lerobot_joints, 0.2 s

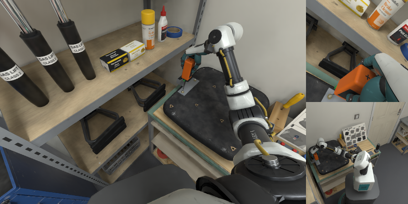R joints 36 44 99 62 -94 -14, 525 -390 273, 1 4 -100, 88 47 3, 36, tips 15 19 124, 24 70 125, 7 70 126, -10 43 55, -22 42 51. Torso joints 381. Base. Head -20 50. Camera 72 -31 677, 59 -22 -78, -34 -94 0
{"j1.pos": 36.0, "j2.pos": 43.6, "j3.pos": 99.0, "j4.pos": 62.0, "j5.pos": -94.4, "j6.pos": -13.6, "grip.pos": 37, "thumb_x.pos": 15.3, "thumb_y.pos": 19.5, "thumb_z.pos": 124.3, "index_x.pos": 23.8, "index_y.pos": 69.9, "index_z.pos": 125.4, "middle_x.pos": 6.7, "middle_y.pos": 70.4, "middle_z.pos": 125.5, "ring_x.pos": -10.3, "ring_y.pos": 43.0, "ring_z.pos": 55.5, "little_x.pos": -22.0, "little_y.pos": 42.2, "little_z.pos": 50.7, "t1.pos": 380.8, "forward.pos": 0.0, "left.pos": 0.0, "turn_left.pos": 0.0, "pan.pos": -19.9, "tilt.pos": 50.0}

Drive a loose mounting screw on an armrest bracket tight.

{"j1.pos": 35.9, "j2.pos": 43.6, "j3.pos": 99.0, "j4.pos": 62.2, "j5.pos": -94.2, "j6.pos": -13.6, "grip.pos": 22, "thumb_x.pos": 18.8, "thumb_y.pos": 54.5, "thumb_z.pos": 113.3, "index_x.pos": 21.5, "index_y.pos": 51.1, "index_z.pos": 119.5, "middle_x.pos": 5.7, "middle_y.pos": 54.8, "middle_z.pos": 119.9, "ring_x.pos": -10.6, "ring_y.pos": 42.4, "ring_z.pos": 56.0, "little_x.pos": -21.5, "little_y.pos": 42.1, "little_z.pos": 50.8, "t1.pos": 380.8, "forward.pos": 0.1, "left.pos": 0.0, "turn_left.pos": 0.0, "pan.pos": -19.9, "tilt.pos": 50.0}
